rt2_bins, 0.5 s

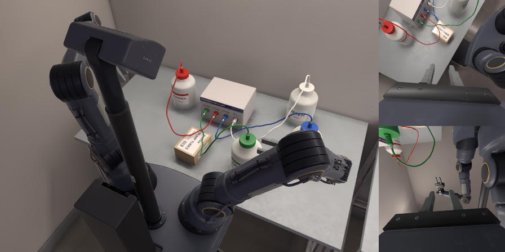R 266 -268 378, -2 100 -3, -100 -2 0, 36. L 309 305 454, 13 -29 -95, -91 -42 0, 36. Base. Camera -380 -412 1176, 57 37 -73, 47 -88 -7

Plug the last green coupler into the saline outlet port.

1 128 128 128 128 128 128 172 128 128 128 128 128 128 171 128 128 128
